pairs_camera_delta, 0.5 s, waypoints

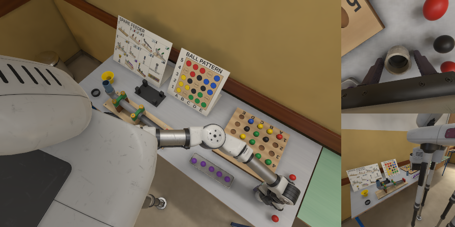R 444 401 900, 0 44 90, 62 70 -35, 68. Base. Camera 1770, -1 -46 -89

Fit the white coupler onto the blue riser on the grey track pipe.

position x=+0 y=+0 z=+0 rotation rx=-0.2 ry=+0.1 rz=-0.1 grip=-38 | base forward=+0 left=+0 turn_left=+0.0
